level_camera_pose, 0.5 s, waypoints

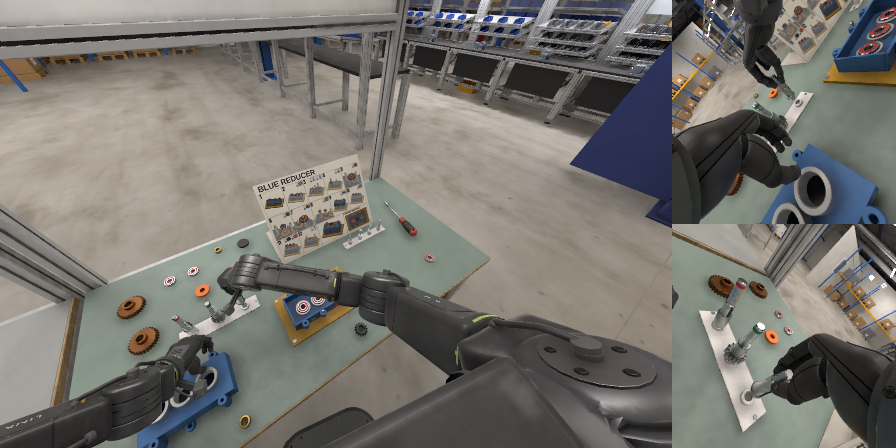R -289 603 314, -5 100 5, -88 -7 46, 7, tips 13 30 104, 20 50 105, 5 50 106, -8 35 48, -18 35 43. L -313 611 145, 1 100 0, 17 0 -98, 26, tips 13 -20 105, 20 -59 105, 5 -59 105, -8 -34 55, -18 -33 50. Base. Head -20 45. Camera 1563, 0 71 70, 100 0 0
R428651328495600505412493546007t500500500i500500500m500500500r500500500l500500500 L422653286501600500517500402026t500500500i500500500m500500500r500500500l500500500 B500500500 E500500

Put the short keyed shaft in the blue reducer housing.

R477642332500600501439499579000t501515495i499494498m499490495l500499501 L397632309500600500552500415027i500500501m501499500r500500499
